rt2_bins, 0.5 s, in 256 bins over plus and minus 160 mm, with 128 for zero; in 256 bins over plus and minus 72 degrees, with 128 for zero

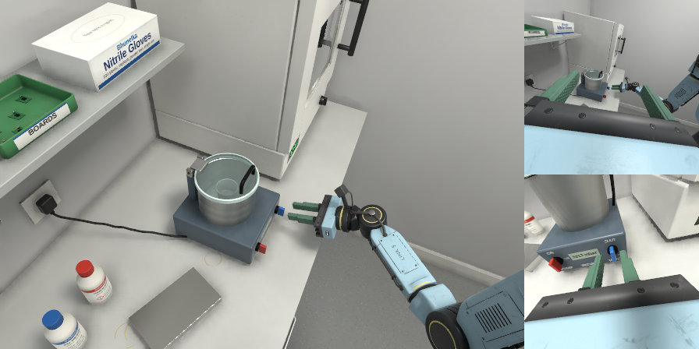R 425 -476 929, 94 1 -33, 1 -100 1, 30. L 399 98 1331, 19 -98 -7, -98 -18 -4, 110. Camera 337 116 1698, 21 -65 -73, -92 -39 8

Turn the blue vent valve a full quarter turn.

0 134 127 122 129 131 128 186 128 128 128 128 128 128 0
